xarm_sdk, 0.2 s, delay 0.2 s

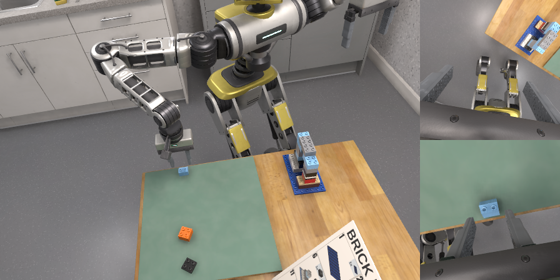R 205 -427 68, 0 0 -100, -39 -92 0, 46. L 370 105 386, 0 0 -100, -9 -100 0, 110. Base. Camera 851 -563 823, -65 25 -72, 48 87 -13
right.set_servo_cartesian([204.9, -427.4, 68.3, 179.9, 0.0, -23.0])
right.set_gripper_position(358)
left.set_servo_cartesian([369.6, 105.2, 385.6, 179.9, -0.1, -5.4])
left.set_gripper_position(850)
base.move(0.0, 0.0, 0.0)

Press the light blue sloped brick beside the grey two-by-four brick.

right.set_servo_cartesian([204.7, -427.3, 40.8, 179.9, 0.1, -23.4])
base.move(0.1, 0.0, 0.0)
